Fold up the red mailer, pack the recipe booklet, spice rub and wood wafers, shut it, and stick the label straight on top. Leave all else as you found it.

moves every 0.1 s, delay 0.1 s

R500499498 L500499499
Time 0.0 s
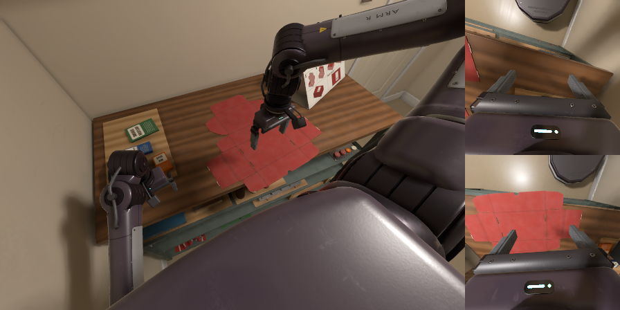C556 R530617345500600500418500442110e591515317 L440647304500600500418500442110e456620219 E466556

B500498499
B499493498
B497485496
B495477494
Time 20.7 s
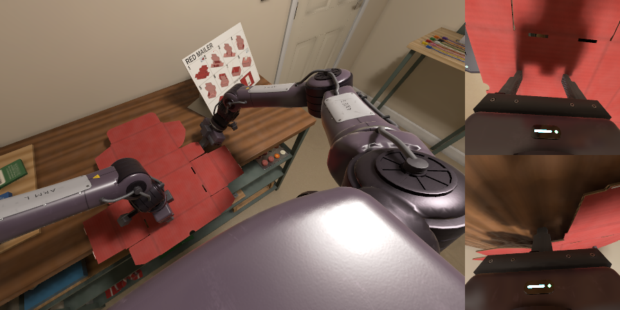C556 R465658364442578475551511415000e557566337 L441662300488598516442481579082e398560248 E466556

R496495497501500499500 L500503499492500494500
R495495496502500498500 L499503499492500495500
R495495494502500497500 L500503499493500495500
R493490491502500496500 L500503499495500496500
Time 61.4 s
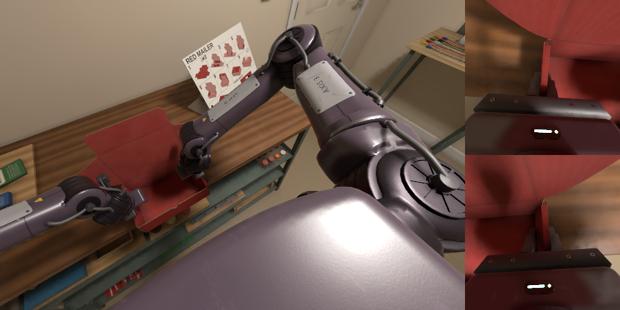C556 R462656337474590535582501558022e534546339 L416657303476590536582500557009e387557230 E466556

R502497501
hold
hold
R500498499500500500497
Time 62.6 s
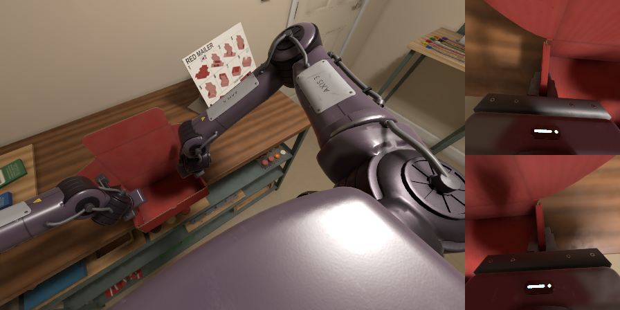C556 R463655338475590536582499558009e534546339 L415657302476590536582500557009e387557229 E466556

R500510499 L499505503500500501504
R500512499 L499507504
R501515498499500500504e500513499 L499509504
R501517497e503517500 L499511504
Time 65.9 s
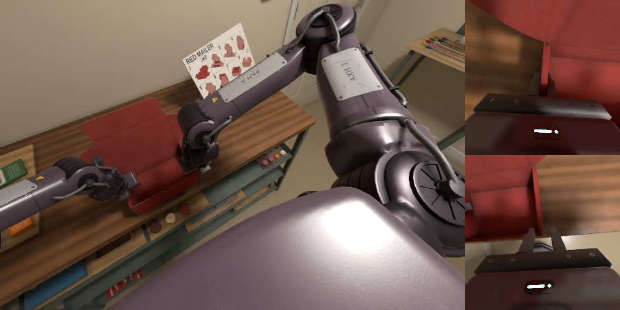C556 R472634331477591533585502553032e547538340 L405658318476591535582500558009e390557236 E466556

R553468520482521495500 L493500513501500501521
R548473518483520495500e544492487 L496500507
R538478514486516496500e528489488
R520487507492509498500e513491493
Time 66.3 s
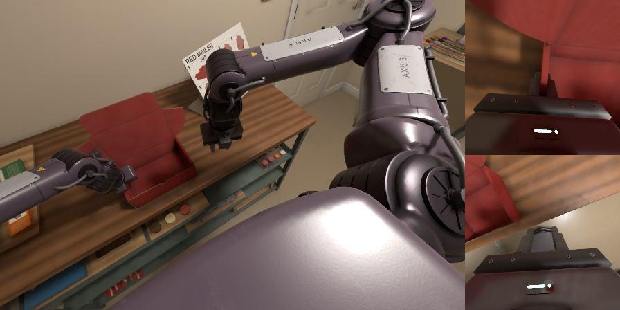C556 R493620339491598515596505526038e569533335 L401657323476591534582500557009e391557238 E466556

R506496501498503499503 L499499499502499501522
R500500499500501499500 L499498498
L501494496
L505485493
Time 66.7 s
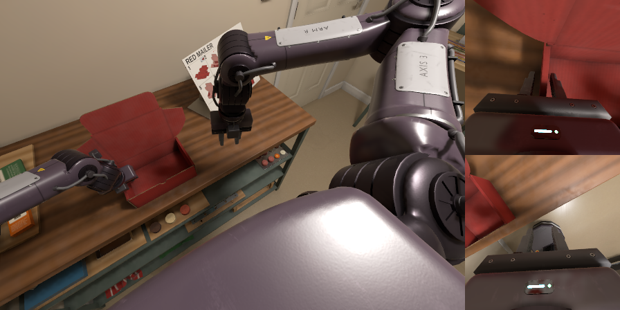C556 R498617341494599508598505518038e574531334 L401657323475590535581500558031e391557238 E466556

L508476489
R501499498 L510466485e493481492
L509460483
L497461486501501502500
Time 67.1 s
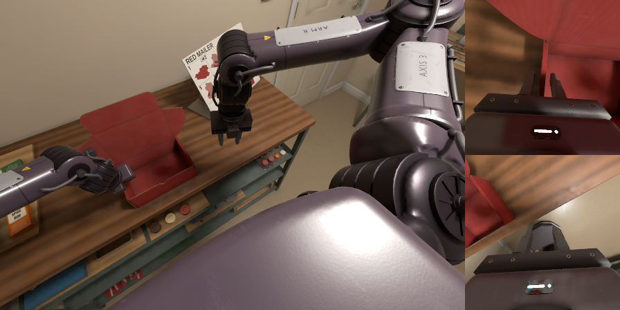C556 R498617341494599508598505518041e574531333 L405647319475590536581500558031e388552234 E466556

L481466488504501505500
L459467488508501509500
L442467486511501514500
L433468484514501516500
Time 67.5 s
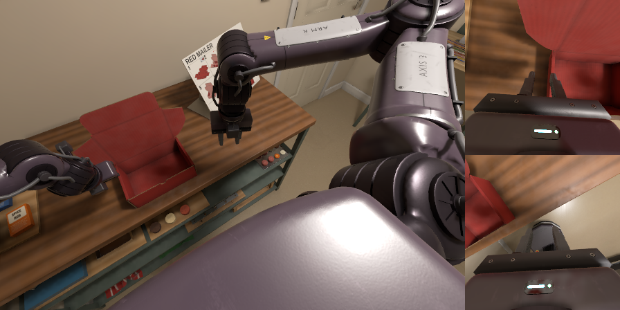C556 R498617341494599508598505518041e573531333 L396631313468585542582503557031e383544223 E466556

L431469484515501517500e491497440
L440473485513501515500e498497448
L454479488510501512500
L475488493506501508500
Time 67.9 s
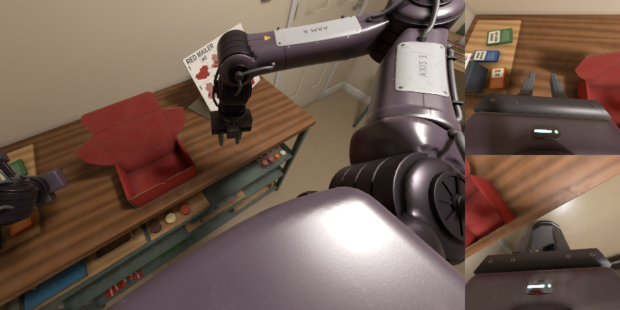C556 R498617341494599508598504518041e574531334 L368618307450565558581511557031e381542198 E466556

L492496498
hold
L502500500
L502499499
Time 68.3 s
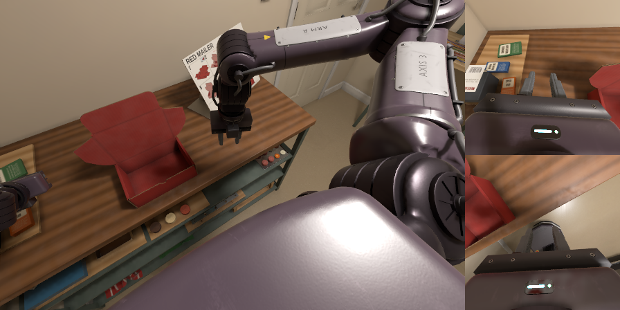C556 R498617341494599508598504518041e574531334 L361615305447558561581514557031e381543191 E466556

hold
L501499498
R502499499 L502499497
hold
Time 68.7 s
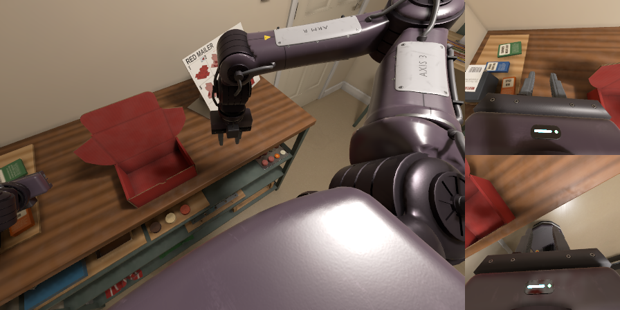C556 R498617341494599508598504518041e574531334 L361615305447558561581514557031e381543191 E466556

L501499499
hold
hold
L499508502497515495540
L497517504494530490540
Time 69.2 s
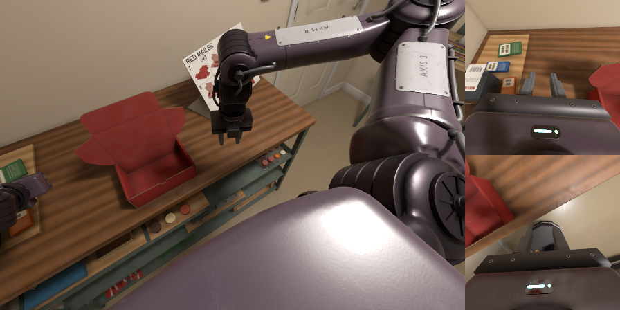C556 R499617341494599508598504518041e574531334 L362615304447558561581514557031e381543191 E466556

L494525502493535488540
L496529500494534488540
L499519499497522493540
L500505499499508498540
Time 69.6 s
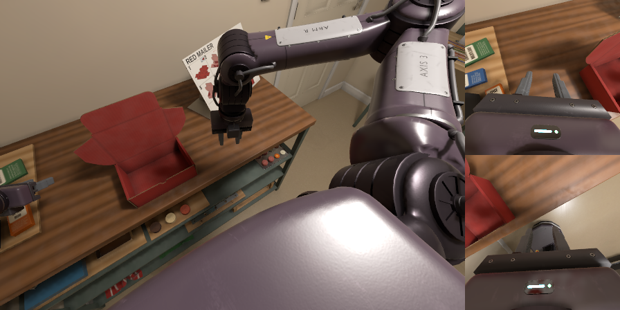C556 R499617342494599509598504518041e574531334 L360625306490570571599502512049e381544190 E466556

L502499499500501500540
L502498499500500500532
hold
hold
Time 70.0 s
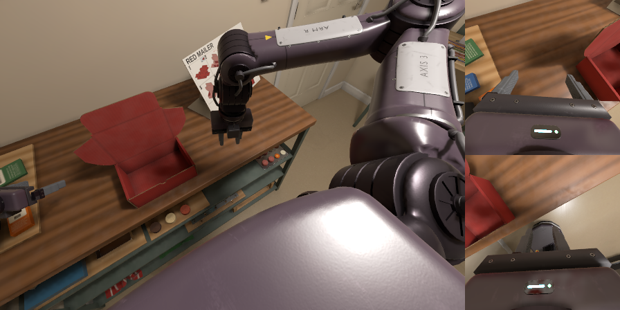C556 R499617341494599508598504518041e574531334 L360627306497571571600500505107e381544190 E466556

hold
hold
hold
B500504494
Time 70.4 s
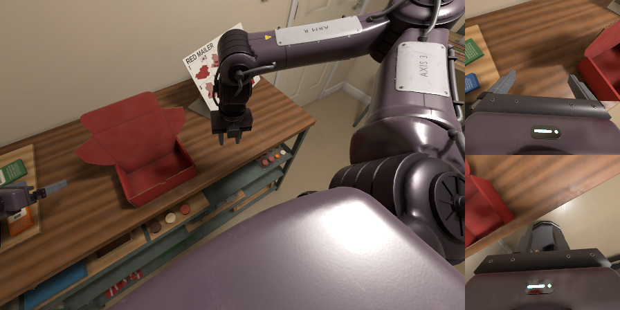C556 R499617341494599508598504518041e574531334 L360627306497571571600500505110e381544190 E466556

B501511484
B502519473
B502527463
B503534453
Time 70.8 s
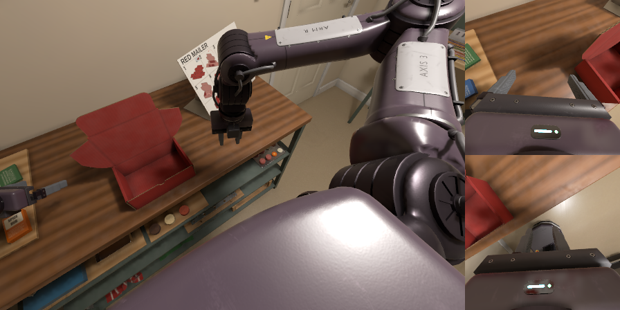C556 R498617341494599508598505518041e573531333 L359627306496571571600500505110e380544190 E466556

B504539444
B505544437
B506548431
B507551427
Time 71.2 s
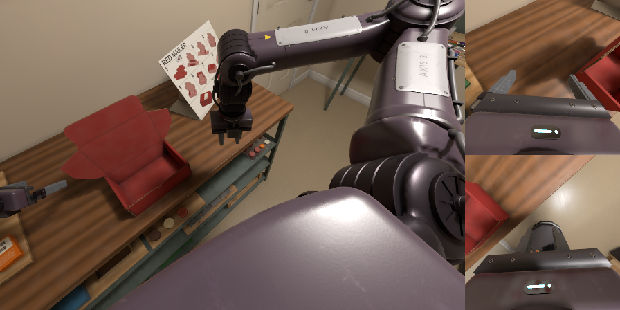C556 R498617341494599508598504518041e574531334 L359627306497571571600500505110e381544191 E466556

B507553424
B507554423
B507553424
B507551427
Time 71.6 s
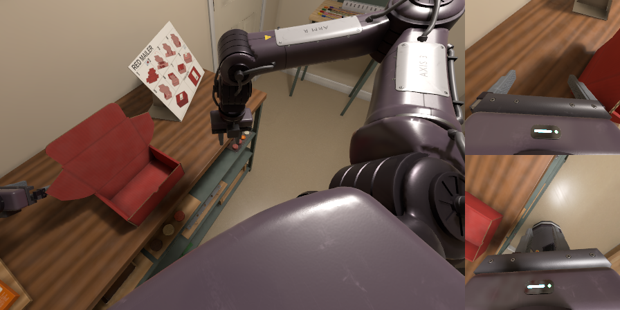C556 R498617342494599508598504518041e574531334 L359627306497571571600500505110e381544191 E466556

B506548431
B505545436
B505540443
B504534452
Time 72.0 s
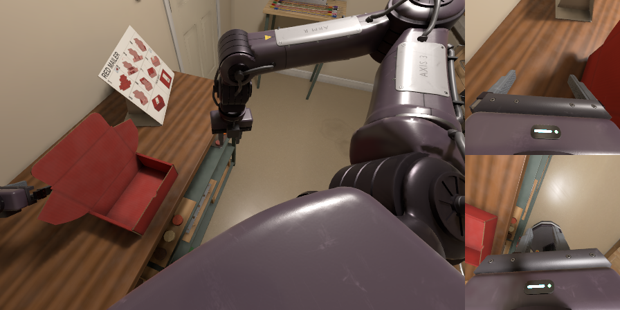C556 R499617342494599509598504518041e574531334 L360627306497571571600500505110e381544191 E466556

B503527461
B502520471
B501512482
B500505493
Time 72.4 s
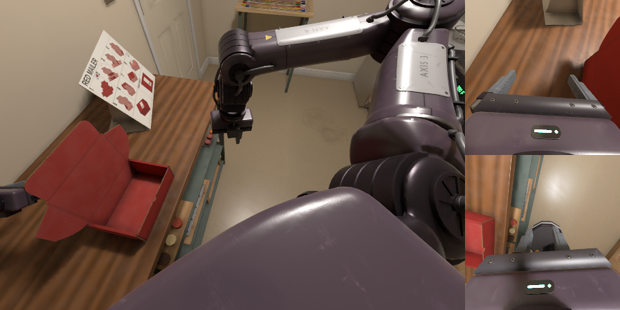C556 R499617342494599509598504518041e575531334 L360627306497571571600500505110e382544191 E466556

hold
hold
hold
hold
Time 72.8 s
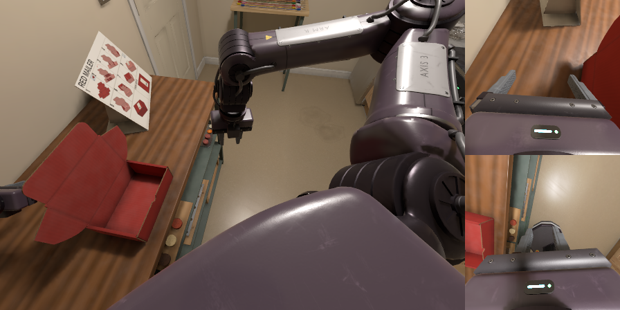C556 R499617341494599509598505518041e574531334 L360627306497571571600500505110e381544190 E466556

hold
Le499507500
Le500513499
Re498500501 L502499499e500515498
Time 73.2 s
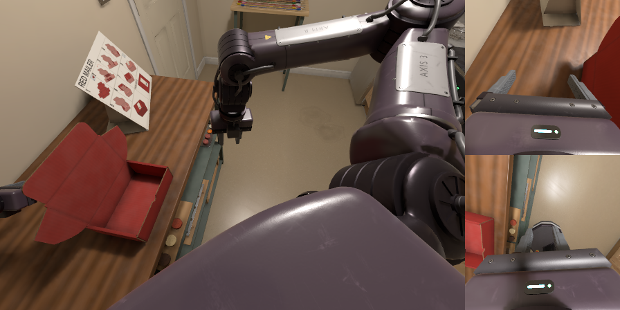C556 R499617341494599508598504518041e574531334 L360627306497571571600500505110e381545190 E466556

Le501516498
Le501514499
Le501514500
Le501512500
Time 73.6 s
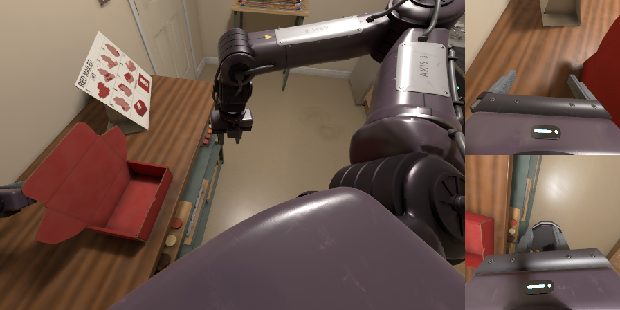C556 R499617341494599508598504518041e574531334 L360627306497571571600500505110e381552188 E466556

Le501513501
L501499499e502515500
Le502515501
Le502515502
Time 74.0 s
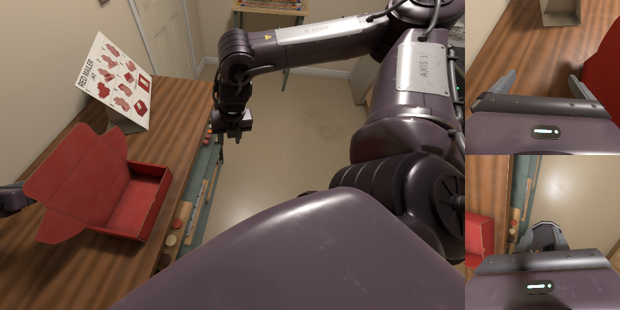C556 R499617341494599509598504518041e574531334 L360627306497571571600500505110e382557186 E466556

Le503516501
Le503516502
Le504517501
Le504517503
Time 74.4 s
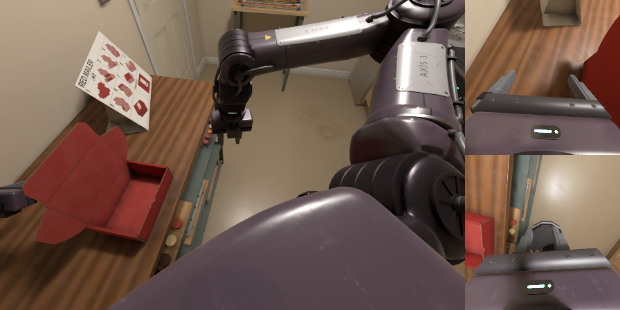C556 R499617341494599508598504518041e574531334 L360627306497571571600500505110e384564185 E466556

Le505519504
Le505518504
L496500487e504509494
L488499468
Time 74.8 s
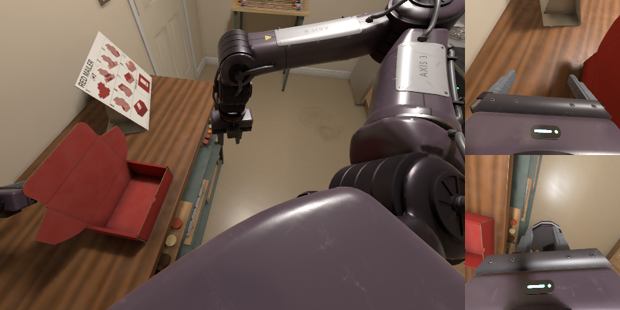C556 R499617341494599508598504518041e574531334 L360627306497571571600500505110e386571185 E466556

L482499452
L479500444
L478500443
L479500446
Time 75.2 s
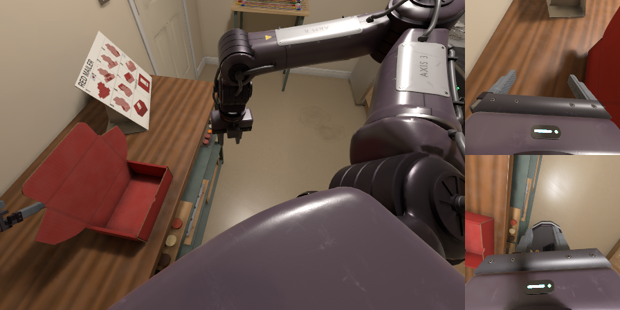C556 R499617341494599508598504518041e574531334 L353627287496571571600500505110e388563171 E466556

L480500448
L480501448
L481500448
L481500448
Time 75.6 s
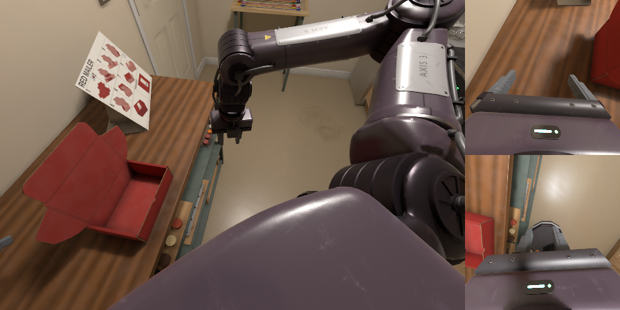C556 R498617342494599508598504518041e574531334 L343628264497571571600500505110e392547161 E466556

L480501447
L481503448
L481505448
L480505449
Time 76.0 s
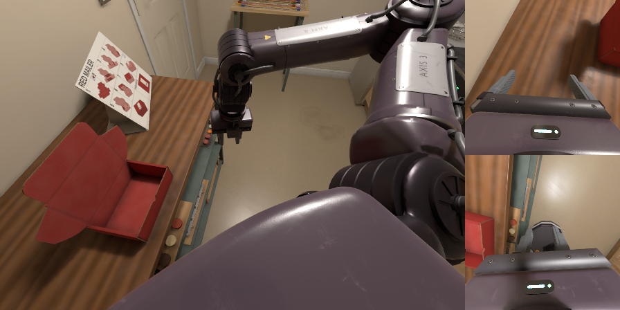C556 R498617342494599509598504518041e574531334 L335629240497571571600500505110e395536157 E466556

L480504447
L480503445
L480505447
L483508453
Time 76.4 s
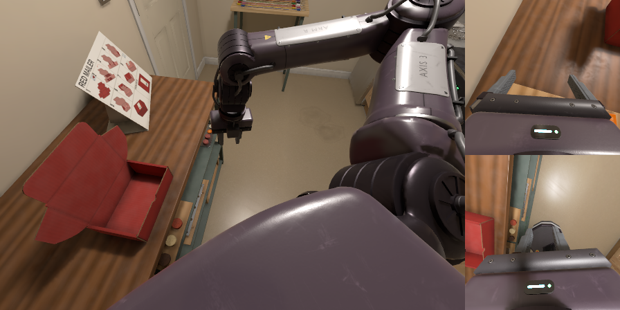C556 R498617342494599508598504518041e574531334 L326631216497571571600500505110e396535157 E466556

L486521463500499500500
L490540472
L495538484
L499518494
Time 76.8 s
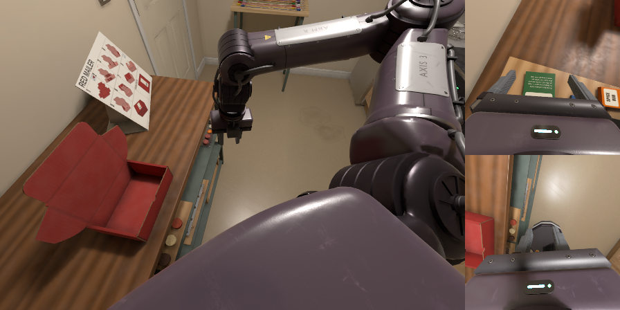C556 R498617342494599509598504518041e574531335 L319641199497571571600499505110e393548159 E466556

hold
hold
L503498499
hold
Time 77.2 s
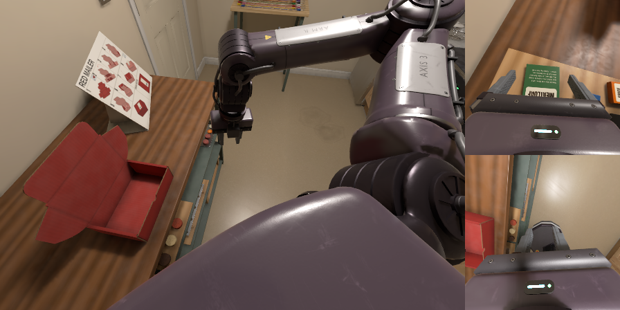C556 R499617342494599508598504518041e574531334 L319646198497571571600500505110e393552160 E466556

E503500
E520497
E549491
E583485
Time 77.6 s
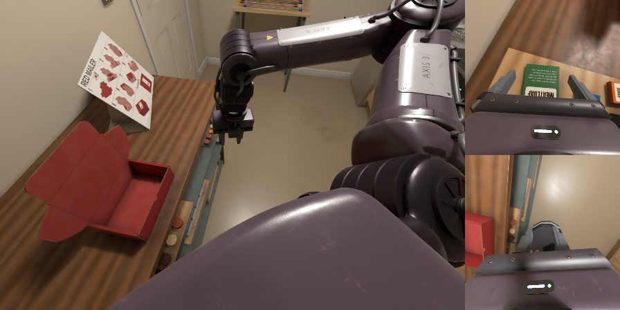C555 R501617342494599509599504516041e577531333 L318646202498571571600499503110e391552163 E467556

E611480
E627478
E626478
E610481
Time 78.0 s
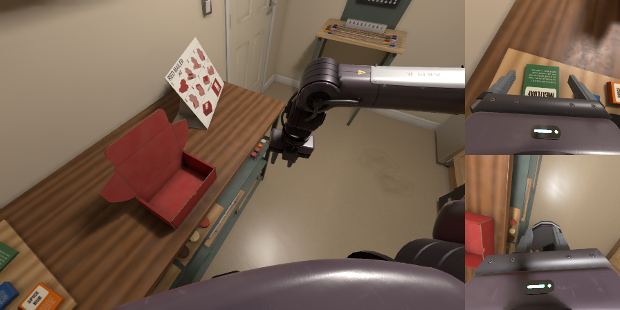C551 R547619332498599510596504474041e612532292 L323648279527571565592500462110e373554214 E492551

E580486
hold
hold
hold
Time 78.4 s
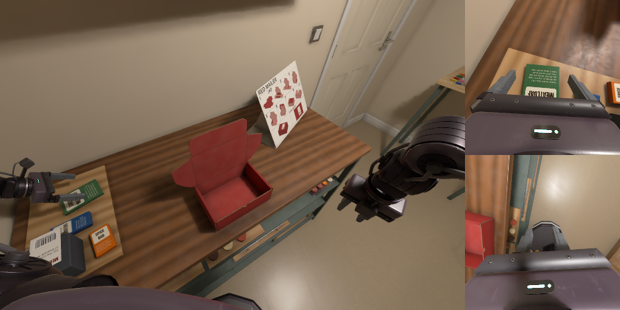C547 R584620305502599510578504438041e629534243 L357649345551571549570499429110e378555265 E515547

hold
hold
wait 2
L500509498
L500519498500501500500
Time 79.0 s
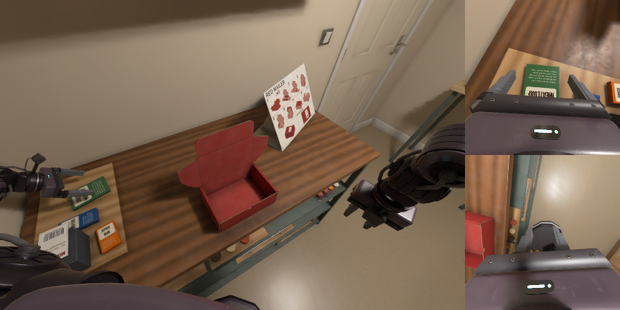C547 R586620303503599510577504436041e629534240 L359649348552571548569500427110e379556267 E516547

L501523498
L501520498
L501514498
L500507498
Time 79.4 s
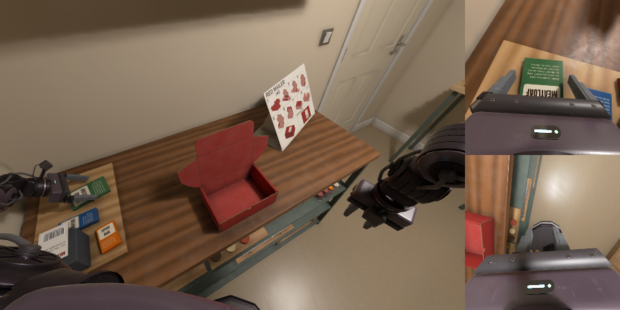C547 R586620303503599510577504436041e629534240 L359659348552571548568499427110e381565270 E516547

L500502498
L501500498
hold
L501499499500500500474
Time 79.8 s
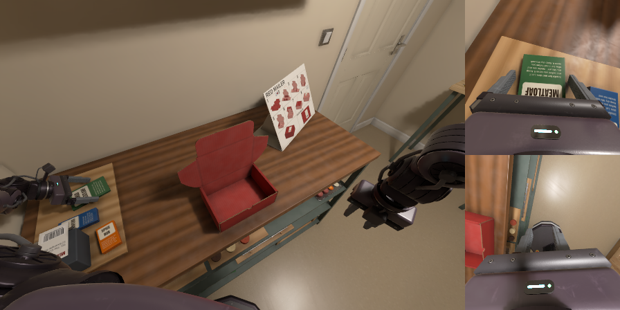C547 R586620303503599510577504436041e629534240 L359661348552571548568499427110e382568270 E516547

hold
hold
hold
hold
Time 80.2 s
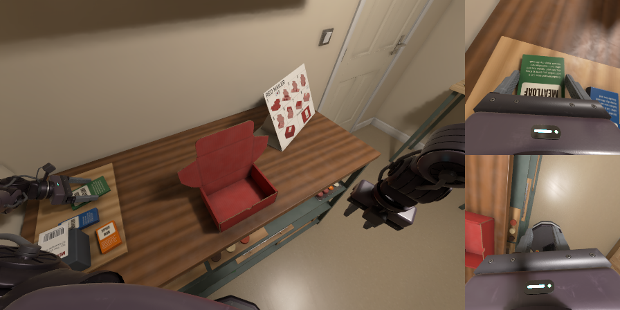C547 R586620303503599510577504436041e629534240 L359661348552571548568499427095e382568271 E516547

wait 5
L502498498
hold
hold
hold
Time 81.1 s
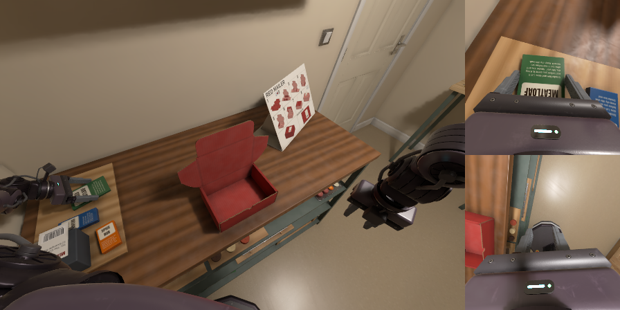C547 R586620303503599510577504436041e629534240 L359661348552571548568499427094e382567270 E516547

L501475499
L502451500
L508442500501501501500
L519447503501502500500
